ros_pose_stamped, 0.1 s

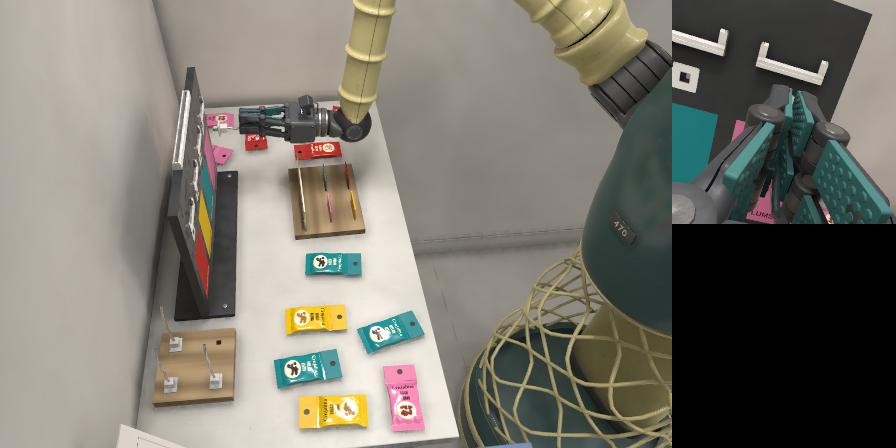R 752 -520 208, 98 -19 9, -19 -98 0, 3. Base. Camera 836 439 951, -19 -63 -75, -96 28 0
pose: {position: {x: 0.7519, y: -0.5202, z: 0.2082}, orientation: {x: 0.672, y: -0.064, z: 0.734, w: 0.070}}
gripper: {position: 0.0031}
base: {forward: 0.0000, left: 0.0000, turn_left: 0.000}

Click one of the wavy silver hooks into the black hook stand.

pose: {position: {x: 0.7685, y: -0.5234, z: 0.2150}, orientation: {x: 0.673, y: -0.065, z: 0.734, w: 0.071}}
gripper: {position: 0.0000}
base: {forward: 0.0001, left: 0.0000, turn_left: 0.001}
